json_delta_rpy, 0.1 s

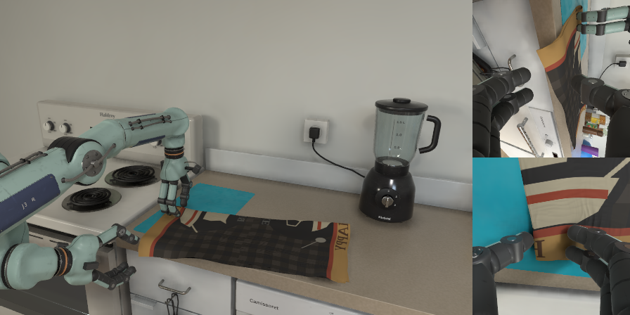R 817 -274 25, 5 0 -100, -100 0 -5, 44, tips 0 -36 177, 15 31 177, -15 31 177. L 528 -298 22, 89 -23 -39, 37 -10 92, 52, tips 0 38 176, 15 -36 178, -15 -37 178. Camera -138 -862 569, 88 35 -32, 38 -93 1

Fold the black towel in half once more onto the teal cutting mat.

{"right": {"position": {"x": -0.4, "y": 0.3, "z": 2.7}, "grip": 0.33, "middle": {"middle_x": 0.0, "middle_y": 1.4, "middle_z": 0.2}}, "left": {"position": {"x": 7.9, "y": 0.3, "z": -3.6}, "rotation": {"roll": 0.0, "pitch": -0.1, "yaw": 2.5}}}
